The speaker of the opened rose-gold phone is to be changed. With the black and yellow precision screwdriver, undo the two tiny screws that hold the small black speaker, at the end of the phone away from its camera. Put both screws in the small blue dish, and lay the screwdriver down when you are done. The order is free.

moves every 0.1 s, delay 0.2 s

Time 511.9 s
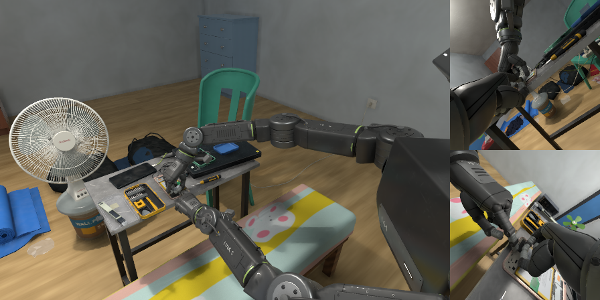C530 R458646434500600500425500434000t515534590i516543592m506537554r491535548l482535544e546592444 L467652421463581546552559438000t527434579i524407602m505466554r492469550l481468546e534620323

Rt500502499i500498499m500500501r500500501l500500501 Li500502501
Rm500500502r500500502
Rl501499502
Rm500500502 Li500503501
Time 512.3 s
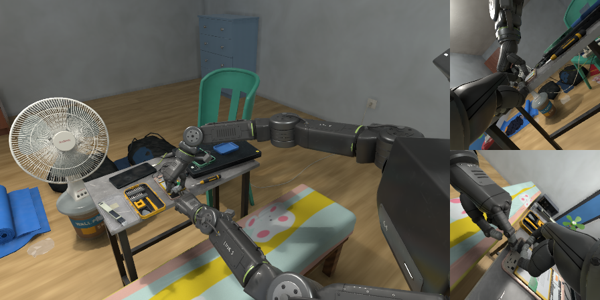C530 R458646434500600500425500434000t515534590i516543592m506537554r491535549l482535544e546592444 L467652421463581546552559438000t527434579i524408601m505466554r492469550l481468546e534619323

hold
hold
R501498499 Li500503501
R501496499
R501494499
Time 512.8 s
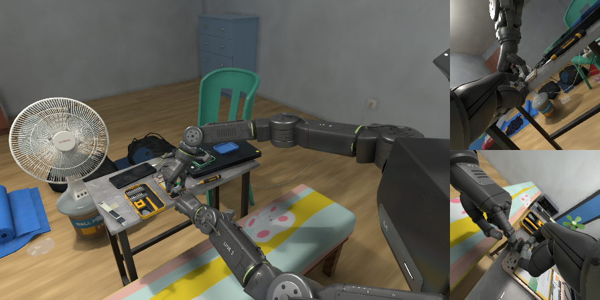C530 R458646434500600500425500434000t515534590i516543592m506537557r492535550l482534546e546592444 L467652420463581546552559438000t527434579i524408602m505466554r492469550l481468546e534619323

R501493499 Li500503502
R501492499
R501491499 Li500503501
R501493499 Li500502501
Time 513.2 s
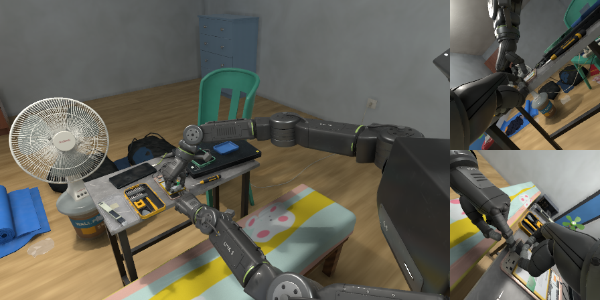C530 R458644434500600500425500434000t515534590i516543592m506537557r492535550l482534546e547591445 L467652420463581546552559438000t527434579i524408602m505466554r492469550l481468546e534620323

hold
hold
hold
Li499503501
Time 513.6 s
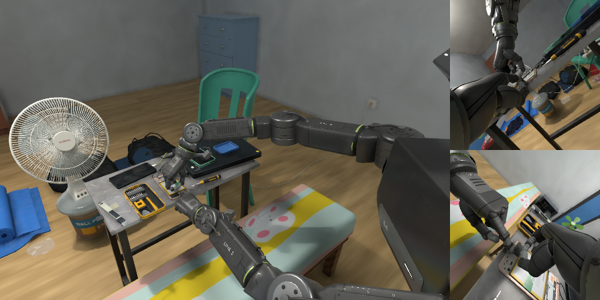C530 R458642434500600500425500434000t515534590i516543592m506537557r492535550l482534546e547590445 L467652420463581546552559438000t527434579i524408602m505466554r492469550l481468546e534620323

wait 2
R506488507 L501496499i500503500
R512478516 L501491498
R520469527500502500500 L506482493i500502500e489495484
R526468536500504500500 L512474486i500499500e483494470
R531476543500507500500 L519472477502500501500i500498500e481498457
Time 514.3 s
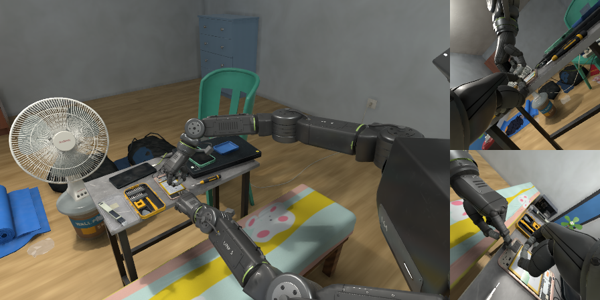C530 R460638437500600500425500434000t515534590i516543592m506537557r492535550l482534546e548589447 L467651420463581546552559438000t527434579i524410602m505466554r492469550l481468546e534619322

R534486548500510500500 L525474470504500503500i500498500e486506450
R536494551500512499500t501503499i501497498 L530479465506501504500
R537498552500513499500 L533482462507501505500
R537499552500514499500t501504498i501496497m500500499r500500499l500501499 L533484460507501506500
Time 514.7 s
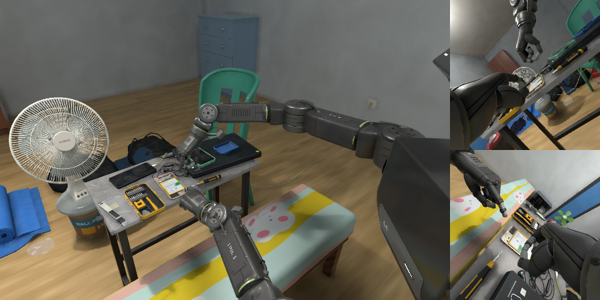C530 R469631452500600500419500441000t515534590i516543592m506537557r492535550l482534546e559585457 L473642413461579547551561439000t527434579i524408602m505466554r492469550l481468546e528619309

R537499552500514500500e535496518 L533486459508500506500
R536499552500514500500 L533486459508500506500
R536499552500514500500t500503499i500497498 L533487459508500506500
R536500552501514500500t500502499 L533486460508500507500
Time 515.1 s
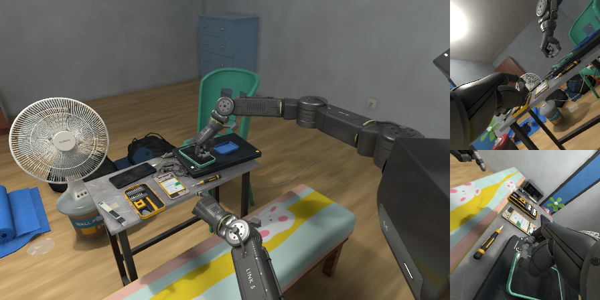C530 R481631470500600500411500455000t515534590i516543592m506537556r492535549l482534545e571585464 L484637400456572554546569444000t527434579i524408602m505466554r492469550l481468546e531628293

R536502551501513500500m500500501r500500501l500499501 L532487462508500506500
R533509547501510500500 L528488466507500506500
R529517540500507500500 L522491472506500505500
R522521530 L514494482
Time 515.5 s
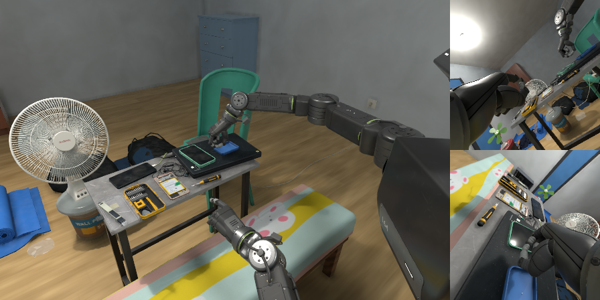C530 R493632488500600500405500469000t515534590i516543592m506537556r492535550l482534545e582584468 L495632388451564559541577451000t527434579i524408602m505466554r492469550l481468546e540636279

R515519521
R508512512
hold
R502501501
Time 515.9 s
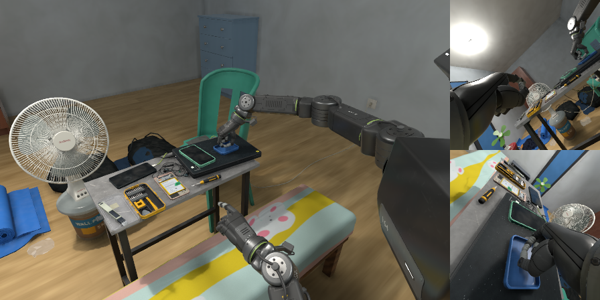C530 R500638498500600499404500473000t515534590i516543592m506537556r492535550l482534546e585586469 L499630382449560562538580454000t527434579i524408602m505466554r492469550l481468546e545639272

hold
hold
R501500499
R501501499
R501502499
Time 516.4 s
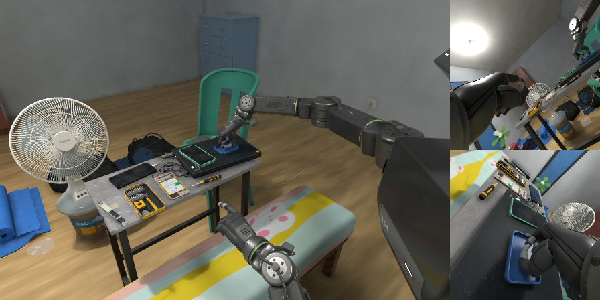C530 R500639499500600500404500473000t515534590i516543592m506537556r492535550l482534546e585587469 L499630382449560562538580454000t527434579i524408602m505466554r492469550l481468546e546639272

R500503499
R500503499
R501503499
R501503499
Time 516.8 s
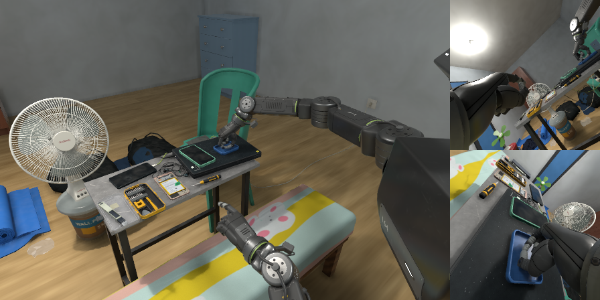C530 R500640499500600500404500473000t515534590i516543592m506537556r492535550l482534546e585587469 L499630382449560562538580454000t527434579i524408602m505466554r492469550l481468546e546639272

R501503499
R501503499
R501499499
hold
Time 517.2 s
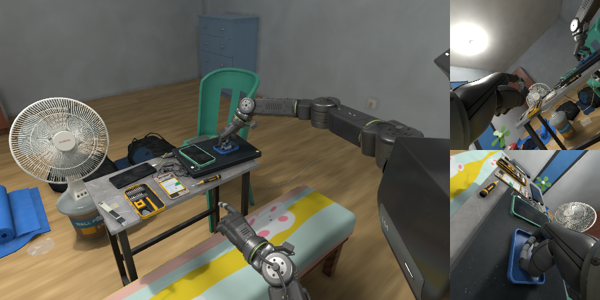C530 R500642499500600500404500473000t515534590i516543592m506537556r492535550l482534546e584587469 L499630382449560562538580454000t527434579i524408602m505466554r492469550l481468546e546639272

hold
hold
hold
hold
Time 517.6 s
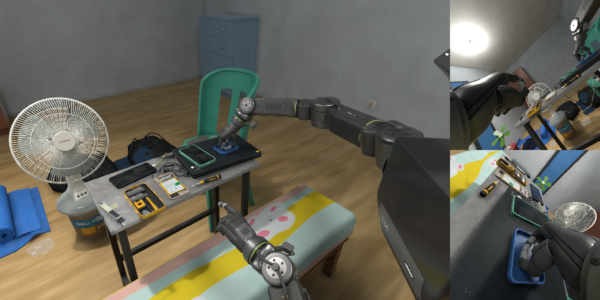C530 R500642499500600500404500473000t515534590i516543591m506537556r492535550l482534546e584587469 L499630382449560562538580454000t527434579i524408602m505466554r492469550l481468546e546639272

hold
Rt500501500i500499500
R501498499t500499500i500501500
hold
R500497499t500498500i500502500
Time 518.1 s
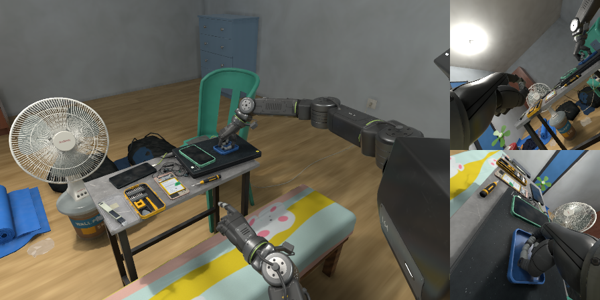C530 R500641499500600500404500473000t515534590i516543592m506537556r492535550l482534546e584587469 L499630382449560562538580454000t527434579i524408602m505466554r492469550l481468546e546639272

R500493499t500495500i499506500m500500501r500500501l500500501
R500487499i499506500m500500503r500499502l500499502
R501478499i499505500m500500504r500498503l501499502
R501473499m499500504r500499503l501499502
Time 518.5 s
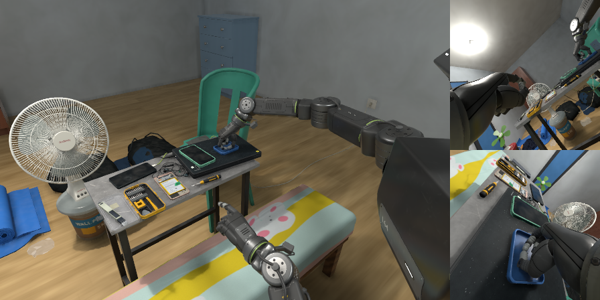C530 R500641499500600500404500473000t515532590i516546592m506537557r492535551l482534546e584587469 L499630382449560562538580454000t527434579i524408602m505466554r492469550l481468546e546639272

R501478499
Rr500500502l500500501
Rm500500501l500500501
hold
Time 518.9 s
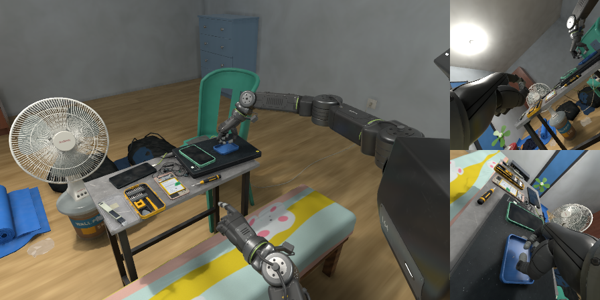C530 R500634499500600500404500473003t514528590i515551592m505537561r492534554l482532548e585585470 L499630382449560562538580454000t527434579i524408602m505466554r492469550l481468546e546639272

Rl500500501
hold
hold
hold
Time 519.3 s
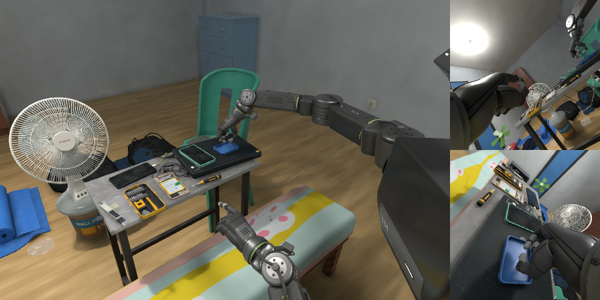C530 R500633499500600500404500473003t514528590i515551592m505537562r492533555l482532549e585585470 L499630382449560562538580454000t527434579i524408602m505466554r492469550l481468546e546639272

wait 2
R501498499
R501494499e499495500 L501495499e500495501
R501486499e499487500 L501487499e500488501
R501478499e499479500 L501478499e499479501
R501470499e499474500 L501471499e498473501
R501466499e499472500 L500466499e496470501
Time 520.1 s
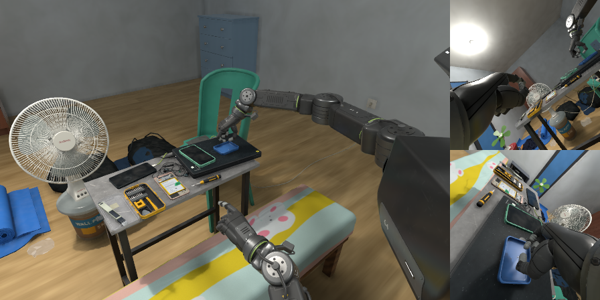C530 R500632499500600500404500473003t514528590i515551592m505537562r492533555l482532550e585583470 L499630382449560562538580454000t527434579i524408602m505466554r492469550l481468546e546638272

R500467499e499472500 L500468499e497471501
R500470499e498474500 L500471499e498473501
R500473499e498475500 L501474499e500474501
R501474499e499475500 L501474499e500474501
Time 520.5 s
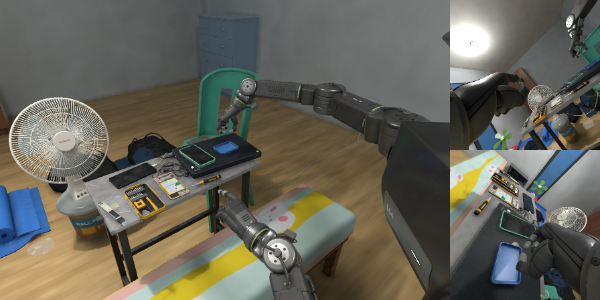C530 R500621499500600500404500473003t514528590i515551592m505537562r492533555l482532550e586574470 L499619382449560562538580454000t527434579i524408602m505466554r492469550l481468546e545629272

R501473499e499474500 L501473499e500473501
R501472499e499474500 L501473499e500473501
R501474499e498474500 L501475499e501474501
R501480499e498476499 L501481499e503477501
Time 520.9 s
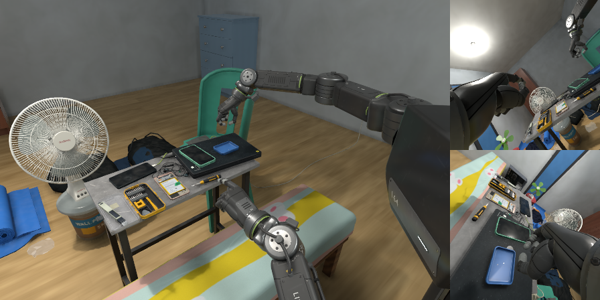C530 R500612499500600500404500473003t514528590i515551592m505537562r492533555l482532550e586566470 L499610382449560562538580454000t527434579i524408602m505466554r492469550l481468546e545620272

R501488499 L500488500e503485501
hold
hold
L501499499
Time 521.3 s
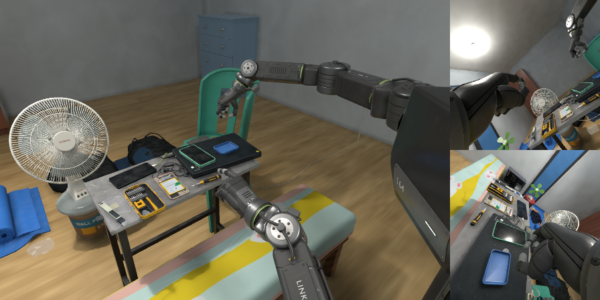C530 R500606499500600500404500473003t514528590i515551592m505537562r492533555l482532550e585557470 L499603382449560562538580454000t527434579i524408602m505466554r492469550l481468546e546612272

hold
hold
R504497494501505503500t500494501i499505500
R508496489502509506500t499489501i499511500
R513495484504514510500t499484501i498515500
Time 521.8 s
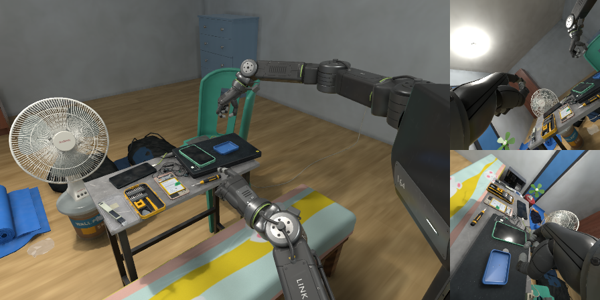C530 R500605499500600500404500473003t514528590i515551592m505537562r492533555l482532550e585557470 L499603382449560562538580454000t527434579i524408602m505466554r492469550l481468546e546612272

R516494480504517513500t498487500i498512500
R518494478504518514500
R518494476503518515500t499497499
R518494476503518515500
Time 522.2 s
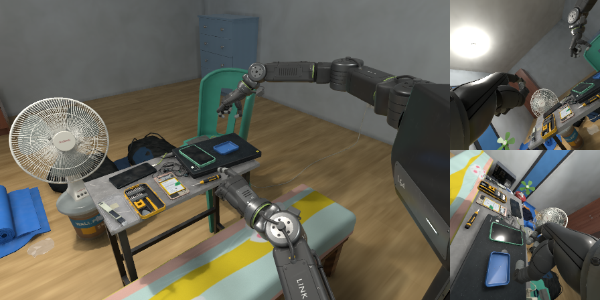C530 R503605496493600504401494484022t514515592i513564592m505537562r492533555l482532550e599555472 L499603382449560562538580454000t527434579i524408602m505466554r492469550l481468546e546612272

R517494475503518515500
R517494475503518515500
R516494474503517515500
R516494475503517515500
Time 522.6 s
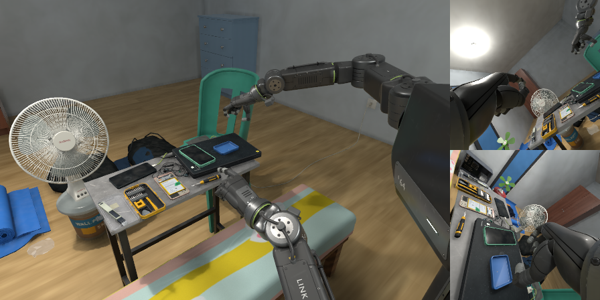C530 R508603489479597512403478505029t512511591i513568592m505537562r492533555l482532550e614553472 L499603382449560562538580454000t527434579i524408602m505466554r492469550l481468546e546612272

R515494476503518515500
R515494476504519516500
R515494477504519516500
R515493477504519516500
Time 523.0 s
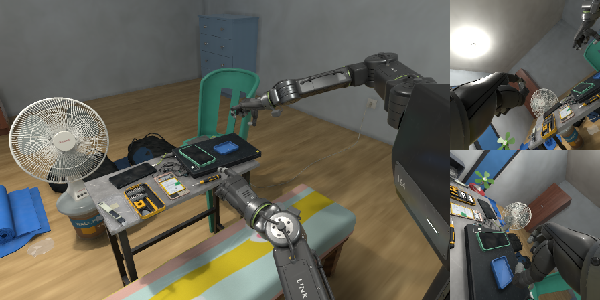C530 R514601481465591522412460526029t512510591i513568592m505537562r492533555l482532550e623552470 L499603382449560562538580454000t527434579i524408602m505466554r492469550l481468546e546612272

R515493477504518515500
R515494477504518515500
R514495478504517514500
R512496482504515512500
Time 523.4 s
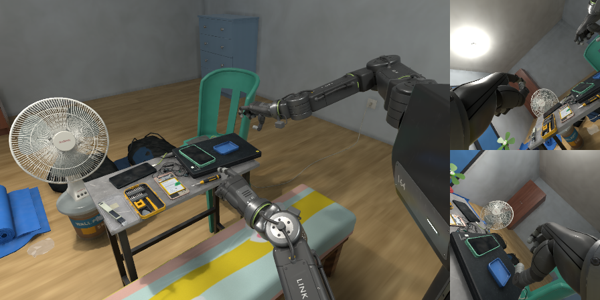C530 R519600473456583535428444541029t512510591i513568592m505537562r492533555l482532550e625554469 L499603382449560562538580454000t527434579i524408602m505466554r492469550l481468546e546612272

R510497486503512509500
R507498491502508505500
hold
hold
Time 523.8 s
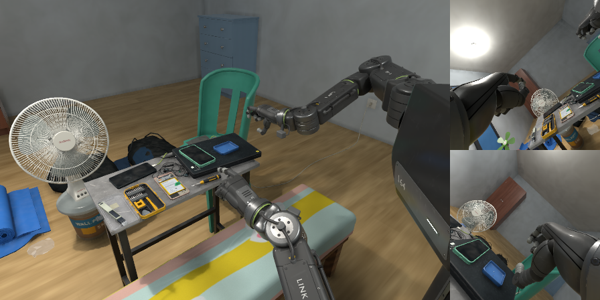C530 R523598468451574546445433550029t512510591i513568592m505537562r492533555l482532550e620555471 L499603382449560562538580454000t527434579i524408602m505466554r492469550l481468546e546612272

hold
hold
hold
hold
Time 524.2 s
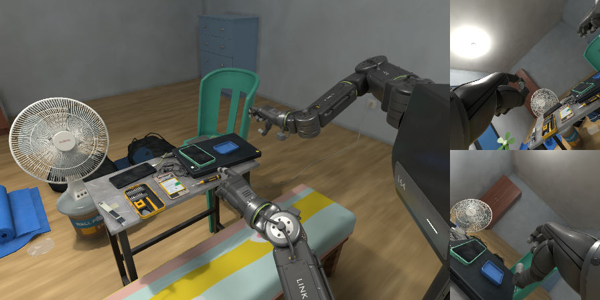C530 R524598467452573548448432551029t512510591i513568592m505537562r492533555l482532550e618556471 L499603382449560562538580454000t527434579i524408602m505466554r492469550l481468546e546612272

hold
hold
hold
hold
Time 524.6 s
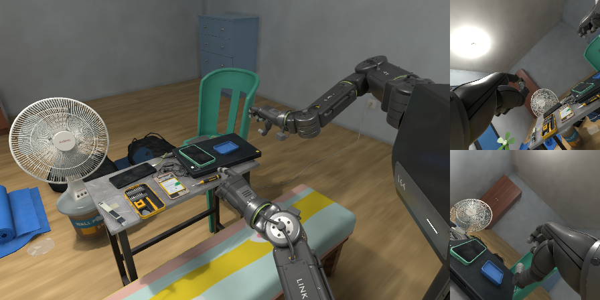C530 R524598467452573549448432551029t512510591i513568592m505537562r492533555l482532550e618556471 L499603382449560562538580454000t527434579i524408602m505466554r492469550l481468546e546612272

hold
